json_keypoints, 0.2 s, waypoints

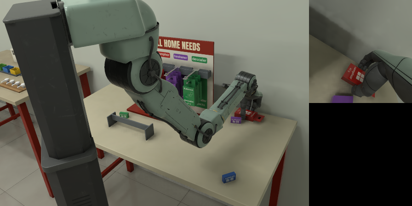R 698 340 786, -1 6 -100, 85 52 2, 66, tips 20 14 149, 31 99 150, 8 99 150, -13 48 80. Base. Camera -78 -659 1522, 26 84 -47, 94 -34 -9
{"arm": {"points": [699.3, 333.0, 906.3, 661.2, 317.5, 785.6, 734.9, 362.3, 787.4], "thumb": [19.6, 13.7, 148.9], "index": [30.7, 99.1, 150.2], "middle": [8.2, 99.1, 149.6], "ring": [-13.5, 48.3, 79.7]}, "base": [0.0, 0.0, 0.000]}

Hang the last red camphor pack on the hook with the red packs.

{"arm": {"points": [699.6, 334.2, 900.3, 661.2, 317.3, 779.9, 734.9, 362.5, 781.1], "thumb": [19.7, 13.4, 148.9], "index": [30.8, 99.5, 150.2], "middle": [8.2, 99.2, 149.6], "ring": [-13.5, 48.2, 78.1]}, "base": [-0.3, 0.0, 0.000]}
